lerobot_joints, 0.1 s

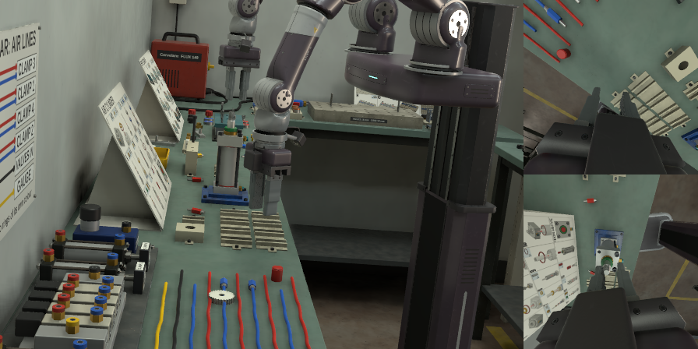R joints -7 21 34 96 0 28 93, 427 -139 265, 1 0 -100, -100 -8 -1, 25. L joints 20 56 29 70 0 25 -1, 472 339 111, 0 0 -100, 34 -94 0, 39. Torso joints 925. Base. Camera 930 1868 543, -27 -93 -22, -96 26 9
{"right_j1.pos": -7.4, "right_j2.pos": 20.7, "right_j3.pos": 34.4, "right_j4.pos": 96.0, "right_j5.pos": 0.4, "right_j6.pos": 28.5, "right_j7.pos": 92.6, "right_grip.pos": 26, "left_j1.pos": 20.1, "left_j2.pos": 55.9, "left_j3.pos": 29.1, "left_j4.pos": 70.2, "left_j5.pos": 0.5, "left_j6.pos": 24.8, "left_j7.pos": -0.6, "left_grip.pos": 41, "t1.pos": 925.0, "forward.pos": 0.0, "left.pos": 0.0, "turn_left.pos": 0.0}

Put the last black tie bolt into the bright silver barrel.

{"right_j1.pos": 0.5, "right_j2.pos": 22.6, "right_j3.pos": 34.8, "right_j4.pos": 94.8, "right_j5.pos": -0.2, "right_j6.pos": 27.6, "right_j7.pos": 78.3, "right_grip.pos": 26, "left_j1.pos": 20.1, "left_j2.pos": 55.8, "left_j3.pos": 29.2, "left_j4.pos": 70.3, "left_j5.pos": 0.5, "left_j6.pos": 24.7, "left_j7.pos": -0.6, "left_grip.pos": 41, "t1.pos": 925.1, "forward.pos": 0.1, "left.pos": 0.0, "turn_left.pos": 0.0}
